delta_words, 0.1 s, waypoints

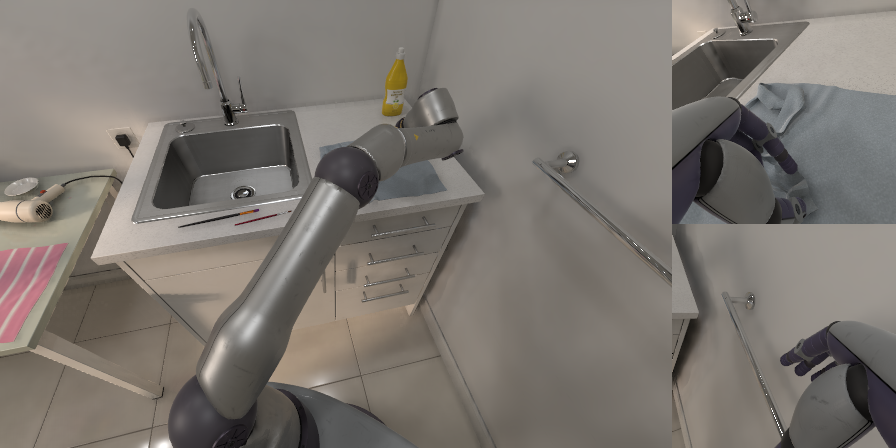R 409 217 192, 0 100 0, 62 0 78, 106, tips 16 -12 136, 28 115 137, 5 116 138, -18 116 134. L 137 492 672, 15 97 22, 90 -4 -44, 6, tips 16 -31 137, 24 -71 138, 6 -36 99, -11 -31 88. Head 27 49. Camera 1442, 0 75 66, 100 0 0

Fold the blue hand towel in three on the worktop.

L down 6 away 1 tipaway 1 ccw 1 tipright 1 open 1t500500500i500500500m500500500r500500500 E499500
